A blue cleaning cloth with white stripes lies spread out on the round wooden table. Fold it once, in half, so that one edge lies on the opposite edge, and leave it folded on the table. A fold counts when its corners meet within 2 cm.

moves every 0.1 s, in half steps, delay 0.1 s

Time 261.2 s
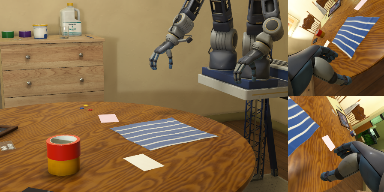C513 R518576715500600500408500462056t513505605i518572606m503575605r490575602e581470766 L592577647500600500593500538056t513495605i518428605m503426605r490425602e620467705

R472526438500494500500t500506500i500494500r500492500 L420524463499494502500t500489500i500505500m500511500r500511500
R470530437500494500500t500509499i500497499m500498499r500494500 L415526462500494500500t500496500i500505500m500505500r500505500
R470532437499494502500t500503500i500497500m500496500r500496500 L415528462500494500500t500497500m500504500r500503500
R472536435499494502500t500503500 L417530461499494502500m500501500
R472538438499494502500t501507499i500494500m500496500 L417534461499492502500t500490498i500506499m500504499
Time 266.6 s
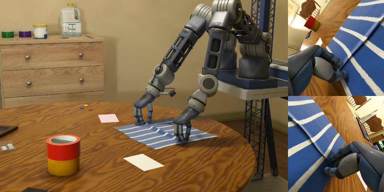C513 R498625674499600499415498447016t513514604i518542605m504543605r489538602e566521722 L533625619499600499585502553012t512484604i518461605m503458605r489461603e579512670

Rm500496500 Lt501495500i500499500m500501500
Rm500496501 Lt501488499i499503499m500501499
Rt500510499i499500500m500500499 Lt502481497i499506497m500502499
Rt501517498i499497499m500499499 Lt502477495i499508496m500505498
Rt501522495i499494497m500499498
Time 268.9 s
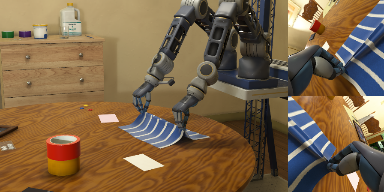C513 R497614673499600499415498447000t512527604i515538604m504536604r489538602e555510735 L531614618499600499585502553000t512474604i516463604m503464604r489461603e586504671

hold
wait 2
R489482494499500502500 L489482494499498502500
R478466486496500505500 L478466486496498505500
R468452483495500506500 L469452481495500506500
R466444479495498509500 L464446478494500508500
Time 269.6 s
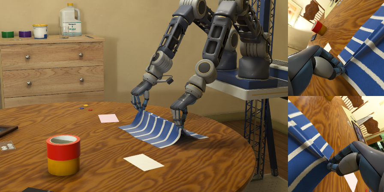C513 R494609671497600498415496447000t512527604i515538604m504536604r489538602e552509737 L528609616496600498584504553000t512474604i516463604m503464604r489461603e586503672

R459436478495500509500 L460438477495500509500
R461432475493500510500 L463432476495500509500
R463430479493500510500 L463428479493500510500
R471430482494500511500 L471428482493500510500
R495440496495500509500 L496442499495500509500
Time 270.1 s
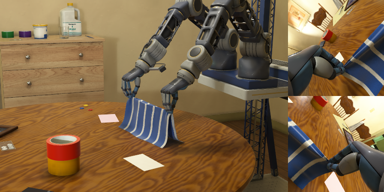C513 R483592664488599492416486447000t512527604i515538604m504536604r489538602e549507741 L518592609488599492584514553000t512474604i516463604m503464604r489461603e584499677

R523460516495500506500 L523460516495500506500
R546494528496500505500 L548494527496500505500
R556524536e578474464 L554524534
R553534533e564488469 L553534533
R541532532e523490493 L542532530
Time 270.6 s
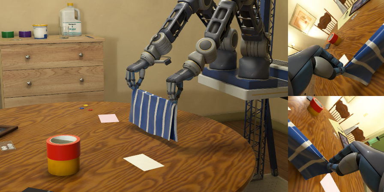C513 R491589669484598490417481448000t512527604i515538604m504536604r489538602e565499736 L526590614484598490583519552000t512473604i516463604m503464604r489461603e593492677

R539532528 L540530526
R544536531 L545536530
R554544534 L553542533
R559544535 L559546535
R559546535 L559548535e498510493
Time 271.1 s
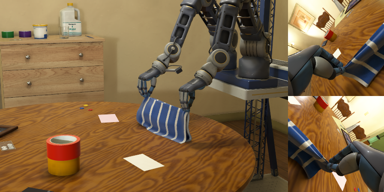C513 R503600677484598490417481448000t512527604i515538604m504536604r489538602e559496742 L538600622484598490583519552000t512473604i516463604m503464604r489461603e590492679

R558546537 L558548537e495514491
R559546538 L559546538e478518496
R559546538e472516506 L558546540e462524501
R559546538i501491496e460524512 L558544537e465530496
R553542536e463526509 L554542534e468532496
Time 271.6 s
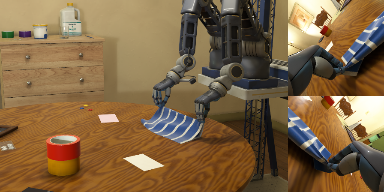C513 R519613687484598490417481448000t512527604i515538604m504536604r489538602e553500743 L554613632484598490583519552000t512473604i516463604m503464604r489461603e584498678

R551536532e468528506 L551536532e473532492
R544530529t502516495e476524502 L544530529e475530493
R537524524e479522501 L537522524e475530496
R529516518e480520503 L529518518e476526499
R522512514e482516504 L522512514e481520498
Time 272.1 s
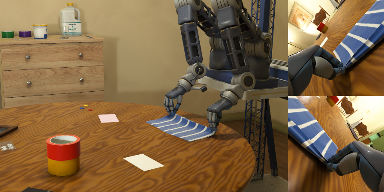C513 R531621694484598490417481448000t513527604i518537604m504537605r489538602e547506744 L565621639484598490583519552000t512473604i516463604m503464604r489461603e577505676

R513506510e490510503 L513506510e490512500
hold
hold
hold
R502498501 L503498502
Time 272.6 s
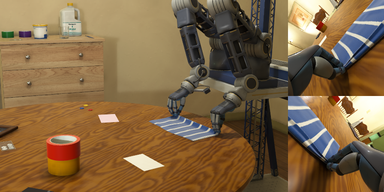C513 R533623696484598490417481448000t513527604i518537604m504537605r489538602e546507744 L567623640484598490583519552000t512473604i516463604m503464604r489461603e576507676

R503498502t501510497i499499499m499502499r499505501 L505496504t502490497i501503499m501497500r499495501
R505496504t500499500i500512502m499514501r498516502 L505496504t501501500i502486503m499485502r499486501
R506496505t500490500i500524502m499526502r499521501 L505496504t500513501i501476502m499474502r499476501
R506496505t500487501i500523501m500524502r500517500 L508498503t500515502i501478502m500477501r500484499
Ri499514500m500514500r501509499 L508496503t500511501i500485499r501491499
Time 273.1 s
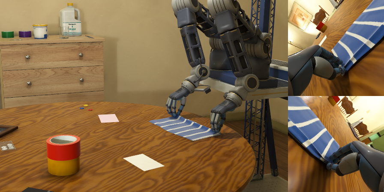C513 R533622696484598490417481448024t513521604i518556606m503558607r488557603e546507745 L568622641484598490583519552023t513480604i517445606m502443606r488442603e576507676

R506498502i499508500m500505499r501507499 L505496504i500492499r501495499
R508496503t500498500m500501499 L505494504i500496499m500498500
R505486504501500498500 L503486502501500498500m500499500
R500472503502500497500 L503472500502500497500
R498454506504500495500 L502456497504500495500
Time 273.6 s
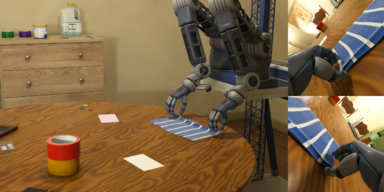C513 R534620697485598491417482448035t513515604i517563606m503563605r489564602e547504746 L569619641485598491583517553035t513484604i517437605m503437606r489437603e577503678

R494442511503500492500 L506442492502500494500
R487432520503500492500 L512432481503500492500
R481428531506500492500 L518428471506500492500
R475432542507500490500 L526432460507500490500
R469442550506500489500e529440558 L532440452506500489500
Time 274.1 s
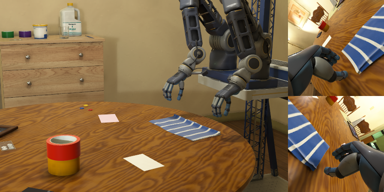C513 R530603703492600495416491447035t513515604i517563606m503563605r489564602e553487760 L573603635492600495584509553035t513485604i517437605m503437606r489437603e586489686

R468454551505500491500 L532454449505500491500
R471466548505500494500 L531466453505500494500
R476478537504500495500 L524478466504500495500
R484486528502500497500 L517484475502500497500
R492492517 L508492486
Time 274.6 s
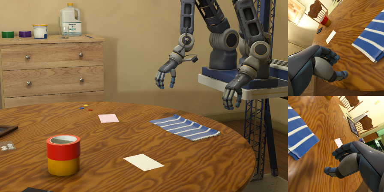C513 R523595714498600499415498447035t513515604i517563606m503563605r489564602e557479770 L580595624498600499585502553035t513485604i517437605m503437606r489437603e591486685

hold
hold
R500498500500500500500
hold
hold
hold
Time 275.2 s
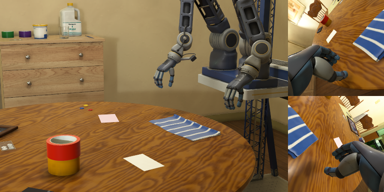C513 R523594715499600499415498447035t513515604i517563606m503563605r489564602e557478770 L580595623498600499585502553035t513485604i517437605m503437606r489437603e591486685

hold
hold
hold
hold
hold
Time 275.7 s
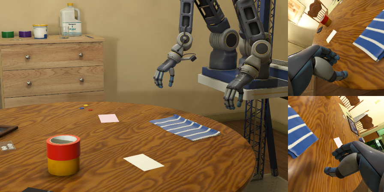C513 R523595715499600499415498447035t513515604i517563606m503563605r489564602e557478770 L580595623498600499585502553035t513485604i517437605m503437606r489437603e591486685

hold
hold
hold
hold
hold
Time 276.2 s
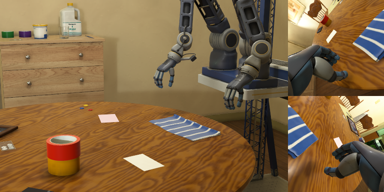C513 R523595715499600499415498447035t513515604i517563606m503563605r489564602e557478770 L580595623498600499585502553035t513485604i517437605m503437606r489437603e591486685

done
